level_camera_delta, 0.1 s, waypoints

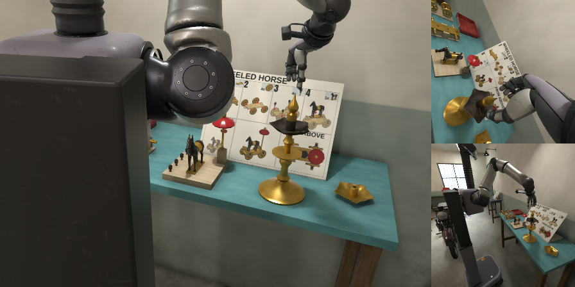R 197 230 821, 0 100 0, -15 0 99, 47, tips 13 10 105, 18 69 105, 3 69 105, -10 70 102. Base. Camera 566, 2 44 90, 100 -4 0

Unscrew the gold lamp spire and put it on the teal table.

R506516514500500500499t500500500i500500500m500500500r500501500 B500500501
